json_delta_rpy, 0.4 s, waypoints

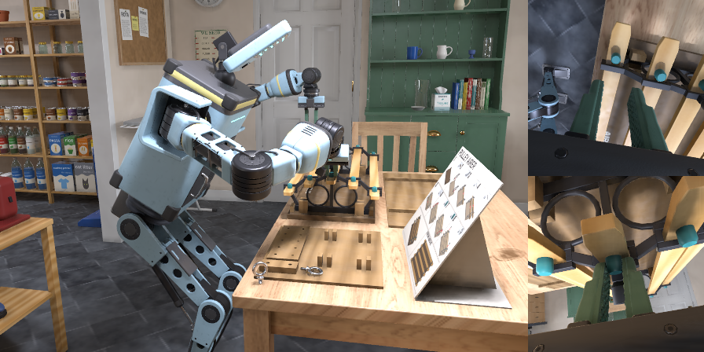R 486 -42 912, 1 71 -70, -100 0 -1, 14. L 351 555 986, 0 0 -100, 100 -1 0, 26. Base. Camera 595 -1508 1250, -21 95 -23, 98 21 -2

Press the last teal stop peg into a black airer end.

{"right": {"position": {"x": 0.1, "y": 0.3, "z": -10.2}, "rotation": {"roll": -0.5, "pitch": 0.3, "yaw": 0.1}, "grip": 0.00}, "left": {"position": {"x": 0.6, "y": 0.1, "z": -0.2}, "rotation": {"roll": 0.0, "pitch": 0.1, "yaw": 0.0}}, "base": {"forward": 0.0, "left": -0.2, "turn_left": 0.0}}
